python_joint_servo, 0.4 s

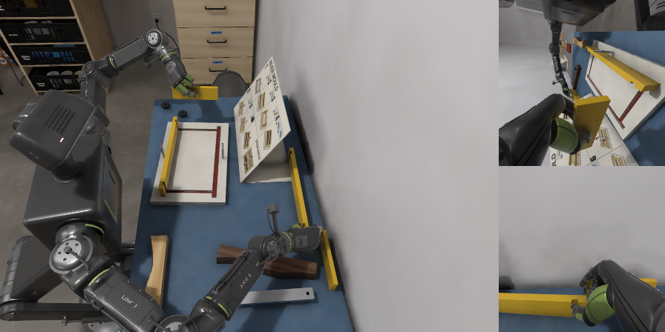R joints 93 51 -98 92 47 -32 104, 662 -191 72, 39 60 -70, 91 -39 18, 21, tips 15 22 124, 15 72 125, 7 44 73, -10 40 64, -22 39 58. L joints 104 94 -76 102 136 -79 -104, 395 390 188, 69 -16 -71, 22 98 0, 7, tips 15 -33 124, 23 -55 125, 7 -55 125, -10 -43 56, -22 -42 51. Torso joints 279. Base. Camera 338 -615 946, 18 61 -77, 97 -24 4
right.servo_j([1.631, 0.895, -1.714, 1.610, 0.812, -0.551, 1.809])
right.gripper.move(0.021)
right.move_thumb(0.015, 0.022, 0.124)
right.move_index(0.015, 0.072, 0.125)
right.move_middle(0.007, 0.044, 0.073)
right.move_ring(-0.010, 0.040, 0.064)
right.move_little(-0.022, 0.039, 0.058)
left.servo_j([1.821, 1.646, -1.333, 1.772, 2.372, -1.375, -1.812])
left.gripper.move(0.007)
left.move_thumb(0.015, -0.033, 0.124)
left.move_index(0.023, -0.055, 0.125)
left.move_middle(0.007, -0.055, 0.125)
left.move_ring(-0.010, -0.043, 0.056)
left.move_little(-0.022, -0.042, 0.051)
torso.move(0.279)
base.move(0.000, 0.000, 0.000)

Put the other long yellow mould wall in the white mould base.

right.servo_j([1.776, 0.743, -1.785, 1.475, 1.248, -0.660, 1.429])
right.gripper.move(0.020)
right.move_middle(0.007, 0.044, 0.074)
right.move_ring(-0.010, 0.040, 0.065)
left.servo_j([1.821, 1.646, -1.332, 1.773, 2.372, -1.375, -1.812])
left.gripper.move(0.000)
left.move_thumb(0.016, -0.050, 0.118)
left.move_index(0.021, -0.047, 0.122)
left.move_middle(0.006, -0.046, 0.121)
left.move_ring(-0.010, -0.042, 0.056)
